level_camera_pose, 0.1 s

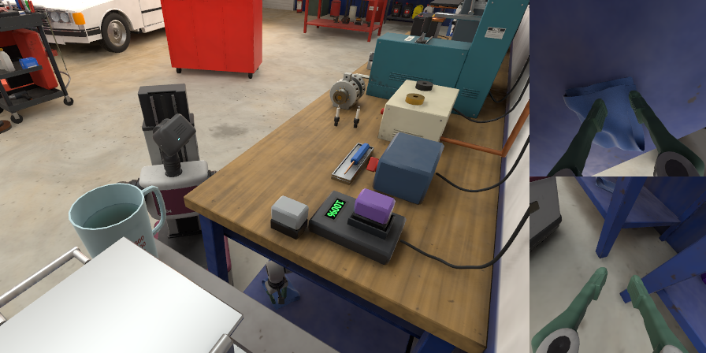R -406 1203 600, 85 51 13, 25 -17 -95, 34. L 64 1216 772, 10 99 6, -89 11 -44, 36. Camera 1453, 0 59 81, 100 0 0
R399801400585551513525483405034 L516804443510599506411511456036

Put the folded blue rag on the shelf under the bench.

L514805442506600504411507456015
